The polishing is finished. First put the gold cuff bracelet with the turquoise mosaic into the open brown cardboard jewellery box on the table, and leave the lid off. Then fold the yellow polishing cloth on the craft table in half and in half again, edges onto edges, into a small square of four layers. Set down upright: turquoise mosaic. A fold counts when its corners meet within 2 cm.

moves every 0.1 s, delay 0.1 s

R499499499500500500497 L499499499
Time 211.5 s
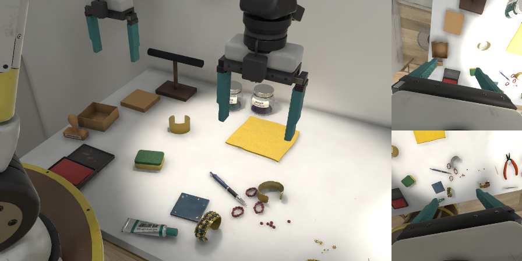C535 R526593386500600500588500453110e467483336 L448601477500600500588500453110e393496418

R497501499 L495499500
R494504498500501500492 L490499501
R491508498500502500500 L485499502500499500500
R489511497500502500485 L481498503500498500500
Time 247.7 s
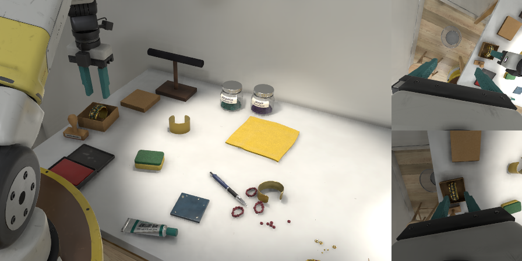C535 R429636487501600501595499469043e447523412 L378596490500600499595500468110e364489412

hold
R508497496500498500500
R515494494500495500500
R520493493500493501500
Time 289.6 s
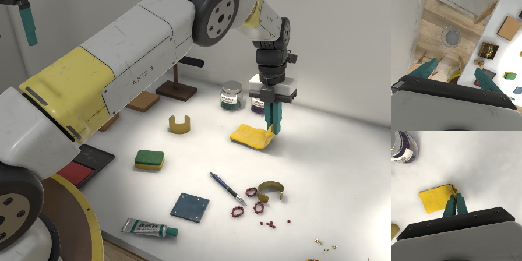C535 R552648458514599492583484447007e500543396 L378596490500600499595500468110e364489412

R494496502495500492500
R495496501496500493500
R496496501496501494500
R496498501496501494500
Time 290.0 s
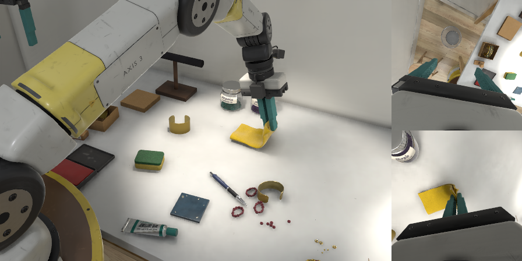C535 R550646459526595484580470449007e492541402 L378596490500600499595500468110e364489412

R497498501497500495500
R497498501498500496500
R498498500498500497500
hold
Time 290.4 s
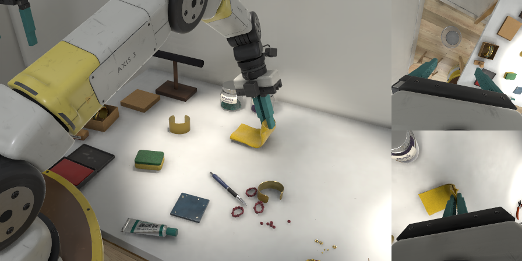C535 R549645460532593480578463450007e488542405 L378596490500600499595500468110e364489412

hold
R500500499
hold
hold
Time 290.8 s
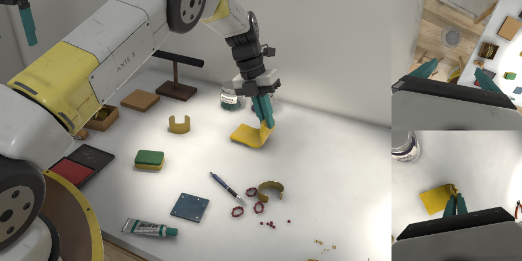C535 R549645460532593480578463450007e488542405 L378596490500600499595500468110e364489412

R498499499499500499500
R497499500498500497500
R497499501498500496500
R496499501498500496500
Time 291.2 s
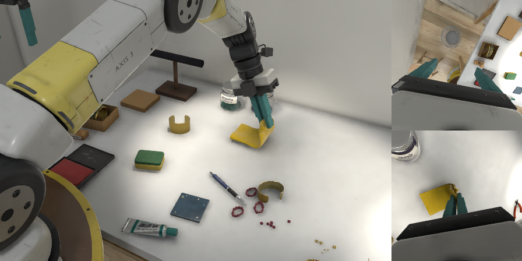C535 R548645461535591478577459451007e486542407 L378596490500600499595500468110e364489412

R495499501497501495500e494508507
R495499501496501494500e493510509
R494500502496500494500e489512512
R494501503496500493500
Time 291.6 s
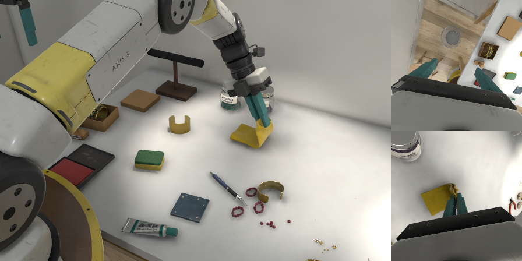C535 R546645462542587473573451453007e482545410 L378596490500600499595500468110e364489412

R493501504495500493500
R493500503495500492500
R492500503495501492500
R492501503495501492500
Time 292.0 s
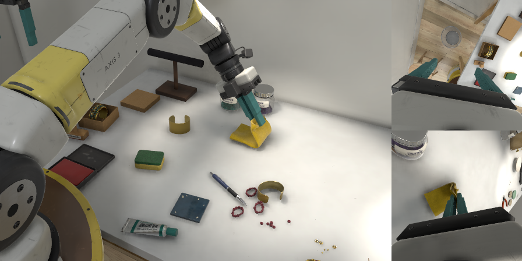C535 R543646464550581468567441456007e477548414 L378596490500600499595500468110e364489412

R494502503495500492500
R493503503495500492500
R494503503495501492500
R494503503495501493500
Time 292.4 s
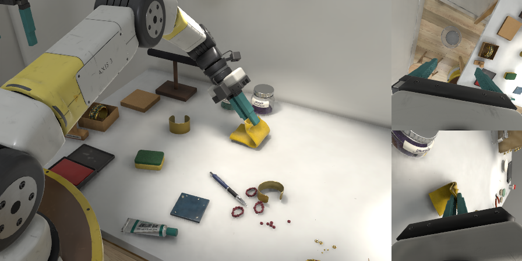C535 R540647466559571462559430460007e470556419 L378596490500600499595500468110e364489412

R495504502495500494500
R495504502496500494500
R495505501497500495500
R496504500497500495500
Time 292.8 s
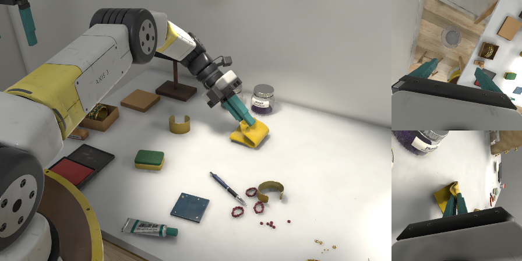C535 R537650467565563457552422465007e465568423 L378596490500600499595500468110e364489412

R498503500498500496500
R498503500498500498500
R499501499499500499500
R500500498
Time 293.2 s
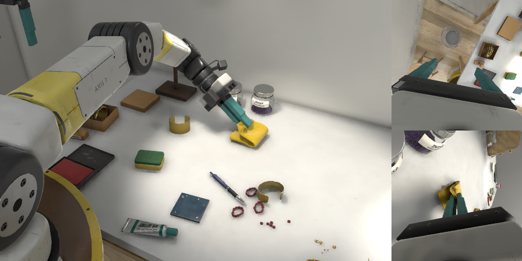C535 R537651468567559455549419467007e464573423 L378596490500600499595500468110e364489412

hold
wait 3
R501499497
hold
hold
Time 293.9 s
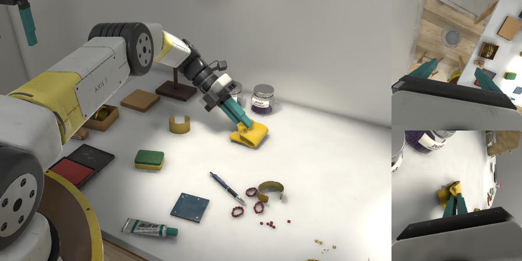C535 R537651468567559455549419467007e464573423 L378596490500600499595500468110e364489412

hold
R499500498
R499500499
R499500500500500499500
R498501500
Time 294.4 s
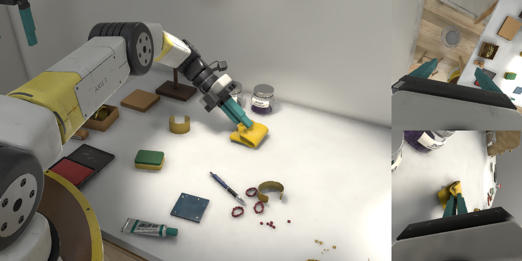C535 R537651468567559455549419467007e464573423 L378596490500600499595500468110e364489412

R497502499499499499500
R498501499
R499500500
R499500500
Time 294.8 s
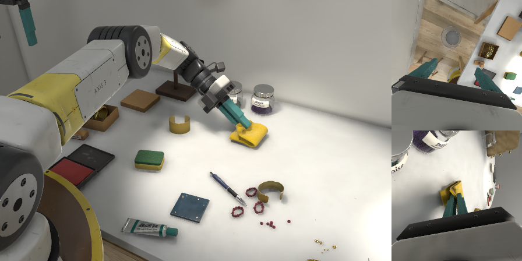C535 R536652469568557455548418468007e463575424 L378596490500600499595500468110e364489412

hold
hold
hold
R500498498500500500508
R500498498500500500516
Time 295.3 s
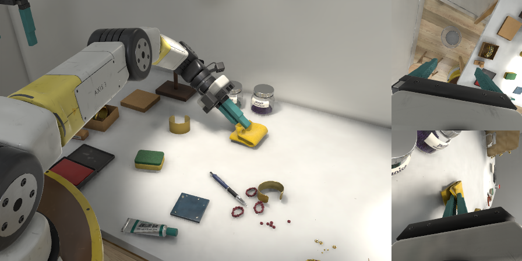C535 R536653469568557455548418468007e463576424 L378596490500600499595500468110e364489412

R500498498
R501498497500500499516
R501497497
R501496497500500500508
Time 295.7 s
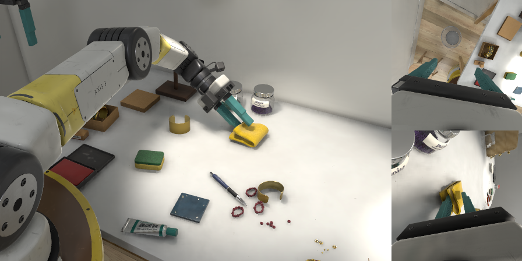C535 R536652469569557455547418468030e462575424 L378596490500600499595500468110e364489412

R502495497
R502496497
R502496496
R503496496
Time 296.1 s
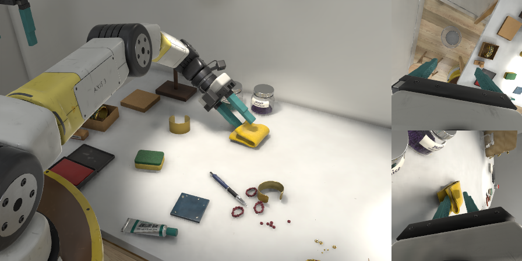C535 R537650468569557455547418468038e463573424 L378596490500600499595500468110e364489412

R502496497
R501496497
hold
hold
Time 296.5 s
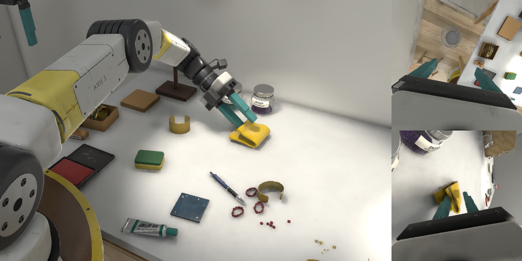C535 R538649468569557455547418468038e463572424 L378596490500600499595500468110e364489412

hold
R501500498500500500497
R501501498
R500501498
R500502499
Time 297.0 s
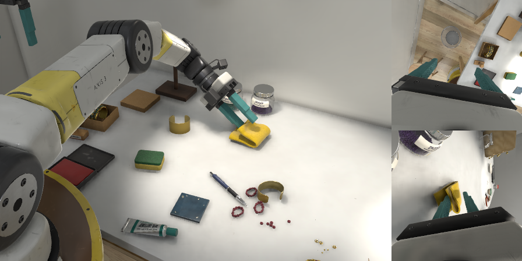C535 R538649468569557455547418468038e463572424 L378596490500600499595500468110e364489412

R499502500501500500497
R498503499
R497503499500500500497
R497503499
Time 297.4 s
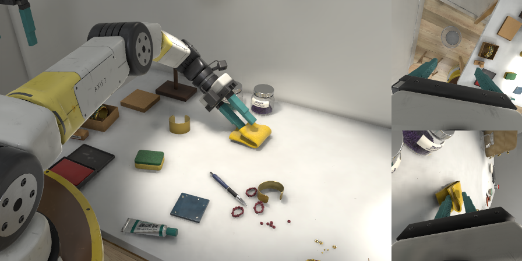C535 R537651468569557455547418468032e463573424 L378596490500600499595500468110e364489412

R498503499500500500497
R498503499
R499501499500500500497
hold
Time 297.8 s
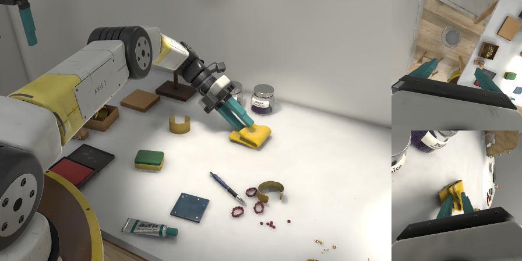C535 R536653468569557455547418468023e463576424 L378596490500600499595500468110e364489412

R500499499500500500497
hold
R500500498500500500497
hold
